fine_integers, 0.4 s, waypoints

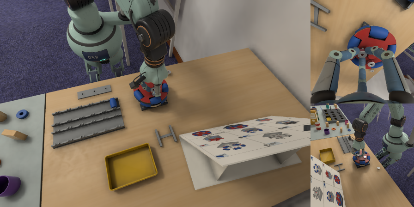R 458 278 99, -1 0 -100, -99 -14 1, 17, tips 0 -16 146, 14 8 146, -15 9 146. Base. Camera 791 215 572, -49 11 -86, 17 98 3
45803,27850,9894,23634,-20582,-89,1731,0,-1598,14611,1445,781,14645,-1522,874,14630,0,0,0

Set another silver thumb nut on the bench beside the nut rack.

41992,23853,12123,14827,-27580,-44,237,0,-298,14011,-356,-118,13645,178,-126,13630,-13,-7,0
